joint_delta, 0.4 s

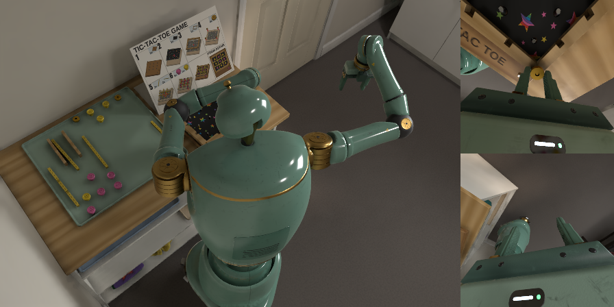R joints 81 88 -39 103 -153 158 -43, 405 -510 203, 0 0 -100, -17 -99 0, 75. L joints 91 -7 -74 84 121 -133 -164, 463 -100 63, 2 0 -100, 87 -49 2, 27. Torso joints 194. Base. Camera -499 257 1386, 50 -17 -85, -23 -97 5

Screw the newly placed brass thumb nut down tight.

R501500500500497503497500 L517504482501501530486513 B500500500
